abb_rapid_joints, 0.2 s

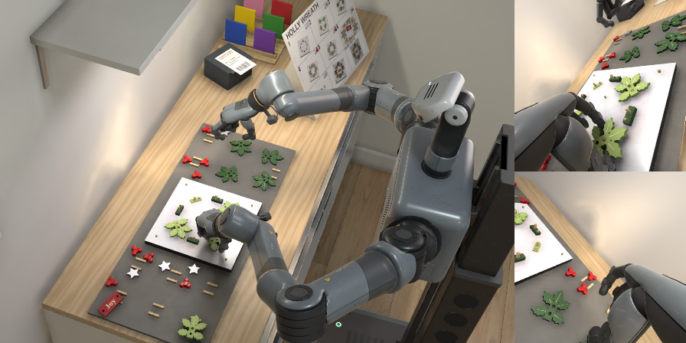R joints 28 57 -24 123 45 -80 38, 573 -213 99, 0 -1 -100, 98 20 0, 30, tips 17 15 108, 27 78 109, 6 44 75, -13 41 66. L joints 83 77 -100 128 52 -35 51, 526 104 42, 0 0 -100, -78 63 0, 27, tips 16 -17 123, 26 -76 125, 6 -45 64, -14 -43 56. Torso joints 555. Base. Camera 242 1154 1486, 12 -67 -73, -96 -26 7
T_ROB_R: MoveAbsJ [27.6,56.7,-24.3,122.9,45.2,-80.3,38.3], vmax, fine, tool0;
T_ROB_R: g_MoveTo 29.8;
T_ROB_R: Set_thumb [17.1,14.6,107.9];
T_ROB_R: Set_index [26.9,78.3,109.0];
T_ROB_R: Set_middle [5.6,43.6,74.6];
T_ROB_R: Set_ring [-13.2,40.7,66.3];
T_ROB_L: MoveAbsJ [83.2,76.6,-99.9,128.4,52.0,-34.6,51.0], vmax, fine, tool0;
T_ROB_L: g_MoveTo 27.2;
T_ROB_L: Set_thumb [15.9,-16.6,123.2];
T_ROB_L: Set_index [26.2,-75.6,124.7];
T_ROB_L: Set_middle [5.6,-45.0,63.7];
T_ROB_L: Set_ring [-13.6,-42.9,56.0];
Set_torso [555.0];
Set_base [0.0,0.0,0.0];

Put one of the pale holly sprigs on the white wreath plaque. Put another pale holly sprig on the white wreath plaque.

T_ROB_R: g_MoveTo 30.0;
T_ROB_R: Set_thumb [17.2,14.4,107.8];
T_ROB_R: Set_index [26.5,78.5,109.1];
T_ROB_R: Set_middle [5.6,43.6,74.7];
T_ROB_R: Set_ring [-13.3,40.7,66.4];
T_ROB_L: MoveAbsJ [83.2,76.4,-99.9,128.3,52.0,-34.7,50.9], vmax, fine, tool0;
T_ROB_L: g_MoveTo 37.6;
T_ROB_L: Set_thumb [17.0,-8.4,123.2];
T_ROB_L: Set_index [27.2,-83.9,124.7];
T_ROB_L: Set_middle [5.6,-42.9,71.0];
T_ROB_L: Set_ring [-13.6,-42.2,62.2];
